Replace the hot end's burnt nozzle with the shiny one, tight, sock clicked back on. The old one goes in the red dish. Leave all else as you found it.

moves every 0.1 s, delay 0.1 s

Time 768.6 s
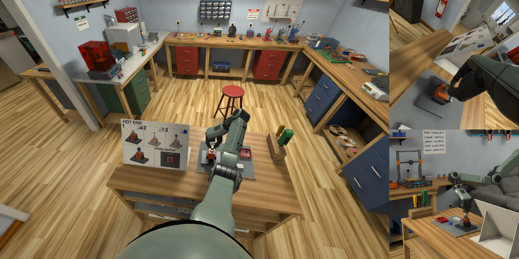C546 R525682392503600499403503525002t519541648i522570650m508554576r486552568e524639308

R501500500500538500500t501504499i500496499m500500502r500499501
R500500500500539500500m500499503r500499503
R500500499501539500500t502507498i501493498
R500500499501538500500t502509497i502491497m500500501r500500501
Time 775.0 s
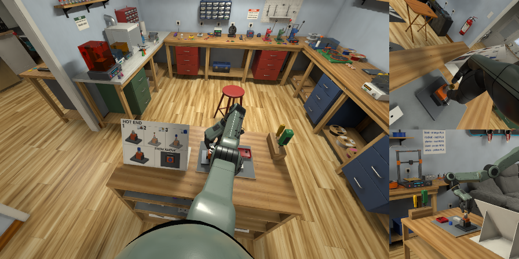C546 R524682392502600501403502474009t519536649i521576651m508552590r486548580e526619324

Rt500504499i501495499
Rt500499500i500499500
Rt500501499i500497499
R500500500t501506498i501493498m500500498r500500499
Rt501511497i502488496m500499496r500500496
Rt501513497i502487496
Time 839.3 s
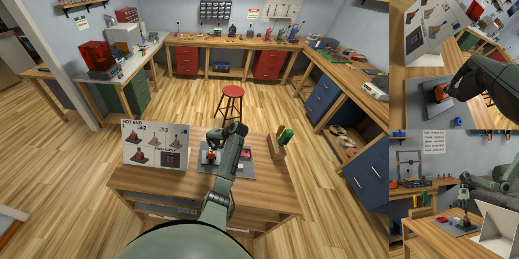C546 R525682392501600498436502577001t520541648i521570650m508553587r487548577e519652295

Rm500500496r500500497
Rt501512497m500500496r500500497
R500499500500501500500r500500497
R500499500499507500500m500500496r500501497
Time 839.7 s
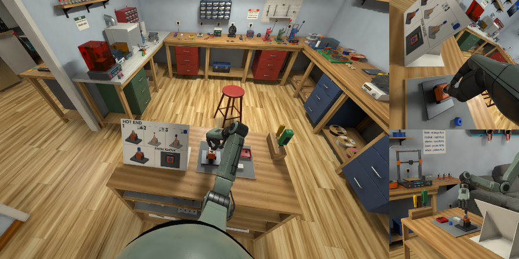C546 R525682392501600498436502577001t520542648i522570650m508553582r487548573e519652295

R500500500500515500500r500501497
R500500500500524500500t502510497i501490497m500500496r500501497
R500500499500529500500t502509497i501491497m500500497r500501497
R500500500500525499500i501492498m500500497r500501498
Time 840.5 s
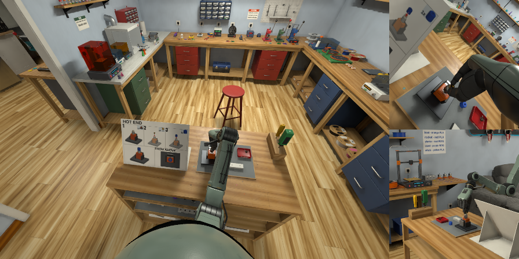C546 R525682392500600497482503598002t519541648i521570650m508554576r487552567e512658287

R500500500500500499500t502506498i501495498
Rt501505499m500500501r500500501
Ri500496499m500500502r500499502
R500500500500501500500t502508498i501493498
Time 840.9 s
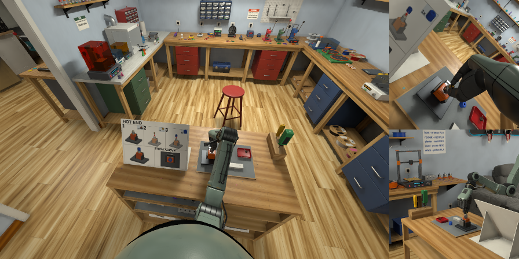C546 R526682392501600497482503598003t520541649i522570650m508554576r487551568e512658286

R500500500500508500500t502512496i501489496
R500500500500515500500t502511497i502490497m500500499r500501499
R500500499500517500500t502508498i501492498
R500500499500517500500t502511497i501490497
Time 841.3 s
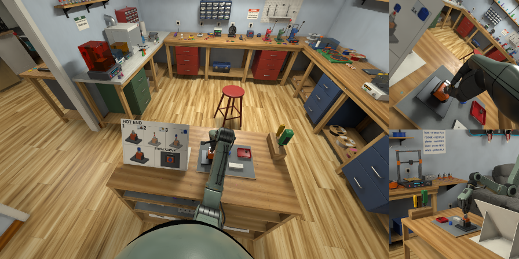C546 R526682392500600497501503600002t519541648i522570650m508554577r487552568e509660285

R500500500500511500500i501489497
Rt503508498i501492497m500500499r500500499
Rt504504499i501496499m501500500r500499500
Rt503503499i500497499m500499502r500499502
Ri500498499m500500502
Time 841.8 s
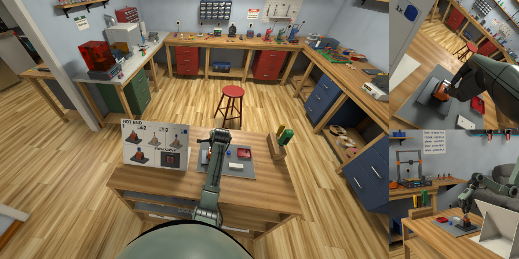C546 R526682392499600497511503599003t519541648i522570650m509554576r487551568e508660284

Rt500501500i500499500m499500500r500501500
Rt499500500i500499500r500501498
Ri500500499
Rt500499500i500500499m500500499
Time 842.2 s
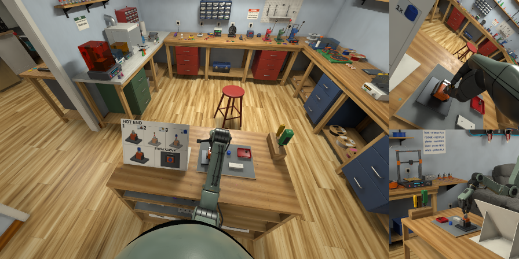C546 R526682392499600497510503599004t519540649i521571650m508554577r487552568e508660284

Rt500499500i500501500
Rt500497500i500503500
Rt500494500i499508500m500500502r500499504
Rt500492500i498510500m500497505r500499506
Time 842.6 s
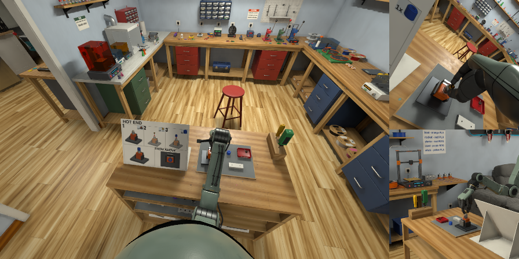C546 R526682392499600497511503599009t519537649i521575650m508554576r487552568e508660284

Rt501493500i499507500m500499508r500499506
Rt501496500i499503500m500500505r500499506
Rm500500503r500499506
R500499500500499500500t500499500i499501500m500500503r500498505
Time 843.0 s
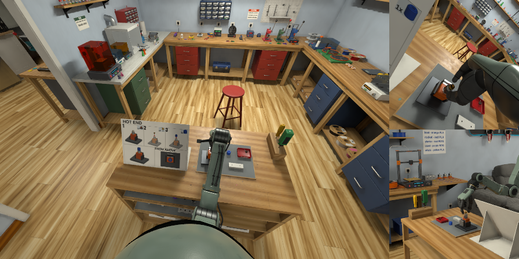C546 R526683392499600497510503599018t519530649i520582650m508552583r487550576e508660284

R500498500500496500500t500498500i500502500
R500496500500492500500m500500503
R500493500500487500500m500500503r500500501
R500490500500484500500
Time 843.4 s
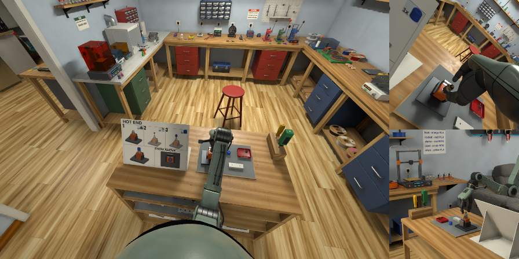C546 R525681392500600497498503600020t519529649i520584650m508552587r487548579e510659285

R500488500500483500500m500500503
R500487500500482500500m500501502
R500488500500482500500
R501489500500482501500
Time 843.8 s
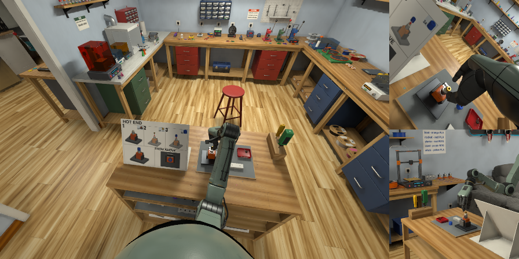C546 R525675392501600498471503596021t519529649i520584650m508552589r487549580e514656290

R500492500500482501500
R500495500500484500500
R500497500500490500500
hold
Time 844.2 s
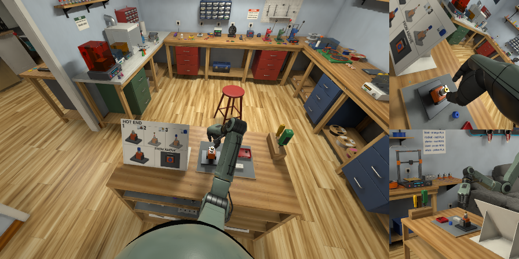C546 R525673392502600498450502587021t519529649i520584650m508552589r487549580e517653294

hold
hold
Rt518506501i500509501m500500506r500500501
Rt548530491i501542496m498513538r499501521
Rt561554473i506570481m495565561r496528555
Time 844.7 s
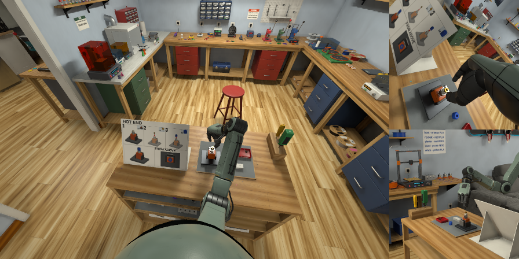C546 R525673392501600498450502586021t529531650i520589651m508552593r487548581e518653294

Rt544571453i510569471m497618534r492588557
Rt504571446i510542475m500617494r492620517
Rt486548462i509517486m502571471r495596483
Rt489520484i505507493m502513490r500534484
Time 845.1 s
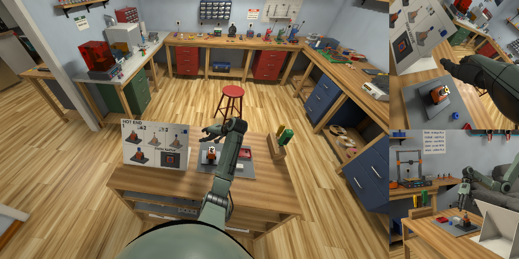C546 R525673392501600498450502587038t582611598i530664624m505672634r478648637e518652294

Rt496501502i502480513m500489509r500504496
R500500500t501485515i497419517m500434526r501472516
Rt492473524i494387480m501385494r505412511
Rt477463526i494410442m501388446r508384466
